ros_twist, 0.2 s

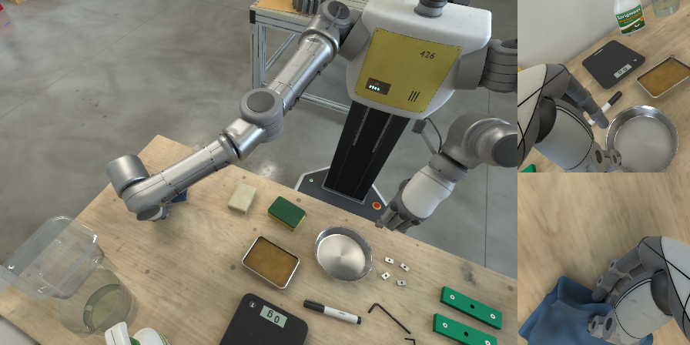R 666 -493 27, -63 -39 -67, 58 34 -74, 16, tips 16 33 135, 25 68 135, 6 64 134, -11 67 131. L 550 71 194, -3 -17 -99, -98 21 0, 17, tips 15 -28 134, 16 -74 136, 7 -47 80, -11 -43 71. Camera 948 -49 759, -54 -26 -80, -44 90 1

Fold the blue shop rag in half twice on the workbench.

right_twist: {linear: {x: 0.013, y: 0.008, z: 0.001}, angular: {x: 0.00, y: 0.00, z: 0.00}}
right_gripper: {position: 0.019}
right_thumb: {thumb_x: 0.000, thumb_y: 0.000, thumb_z: 0.000}
right_index: {index_x: 0.000, index_y: 0.000, index_z: 0.000}
right_middle: {middle_x: -0.001, middle_y: 0.011, middle_z: 0.002}
right_ring: {ring_x: 0.000, ring_y: 0.000, ring_z: 0.000}
left_twist: {linear: {x: 0.000, y: 0.000, z: 0.000}, angular: {x: 0.00, y: 0.00, z: 0.00}}
left_gripper: {position: 0.017}
left_thumb: {thumb_x: 0.000, thumb_y: 0.000, thumb_z: 0.000}
left_index: {index_x: 0.000, index_y: 0.000, index_z: 0.000}
left_middle: {middle_x: 0.000, middle_y: 0.000, middle_z: 0.000}
left_ring: {ring_x: 0.000, ring_y: 0.000, ring_z: 0.000}
